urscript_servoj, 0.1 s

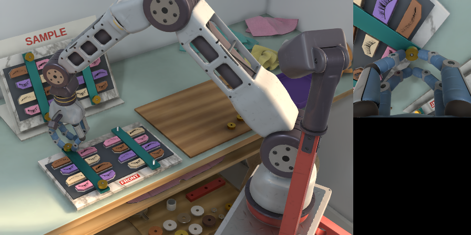R joints -7 41 95 -6 44 1, 888 59 45, 1 -7 -100, 98 18 0, 19, tips 19 -18 146, 18 18 147, -18 7 143, -18 -7 143. Torso joints 383. Base. Camera 94 1056 1051, 34 -73 -59, -89 -46 5
servoj([-0.1287, 0.7126, 1.6602, -0.1052, 0.7685, 0.0227])
rq_move(216)
set_thumb([0.019, -0.018, 0.146])
set_index([0.018, 0.018, 0.147])
set_middle([-0.018, 0.007, 0.143])
set_ring([-0.018, -0.007, 0.143])
set_torso([0.383])
set_base([0.000, 0.000, 0.0000])

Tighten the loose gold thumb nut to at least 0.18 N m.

servoj([-0.1280, 0.7110, 1.6633, -0.1028, 0.7808, 0.2117])
rq_move(249)
set_thumb([0.019, 0.007, 0.133])
set_index([0.018, -0.018, 0.127])
set_middle([-0.018, -0.015, 0.129])
set_ring([-0.018, 0.015, 0.129])
